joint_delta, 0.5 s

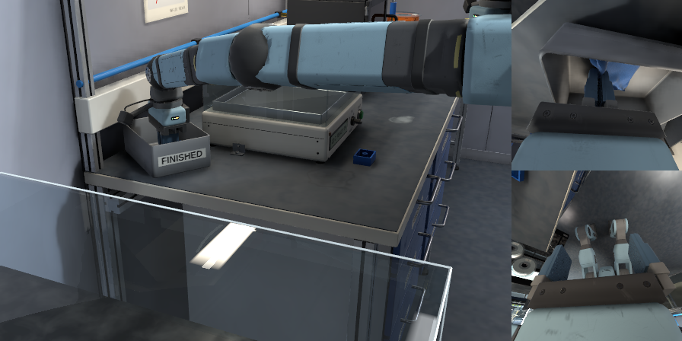R joints 90 20 -82 104 -88 98 -96, 510 -19 250, 0 0 -100, 0 -100 0, 94. L joints 84 39 -107 32 106 -72 91, 777 604 45, 5 0 -100, 99 15 5, 4. Torso joints 296. Camera -410 851 499, 86 -33 -39, -36 -93 0

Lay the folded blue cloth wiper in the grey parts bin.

L496499498500498479497515
